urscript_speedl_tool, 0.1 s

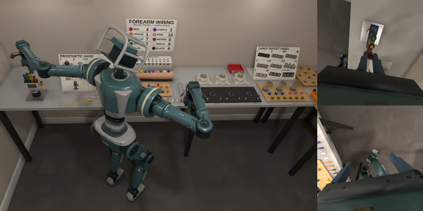R 266 1098 1065, 0 100 0, 15 0 -99, 110. L -857 1075 1380, 0 100 0, -8 0 100, 16. Base. Camera 2120, 4 71 71, 100 -6 0

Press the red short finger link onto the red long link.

speedl(in_tool([0.000, 0.000, 0.000, 0.00, 0.00, 0.00]), a=5) # right
rq_move(0) # right
speedl(in_tool([-0.006, 0.004, 0.029, 0.00, 0.00, 0.00]), a=5) # left
rq_move(255) # left
set_base([0.000, 0.000, 0.00])
